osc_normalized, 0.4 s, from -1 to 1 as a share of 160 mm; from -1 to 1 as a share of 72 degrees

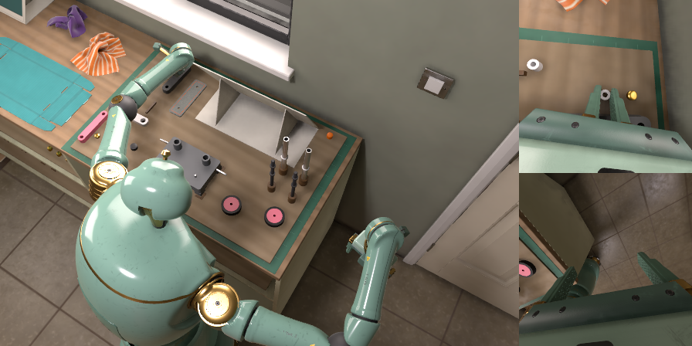R 498 -416 985, 0 0 -100, 0 -100 0, 110. L 593 641 832, -5 57 -82, 100 8 0, 17. Base. Camera -4 -502 2248, 34 35 -88, 72 -69 0

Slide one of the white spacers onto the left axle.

[0.000, 0.000, 0.000, 0.000, 0.000, 0.000, -1.00, -0.007, 0.000, 0.182, 0.000, 0.000, 0.000, 1.00, 0.000, 0.000, 0.000]
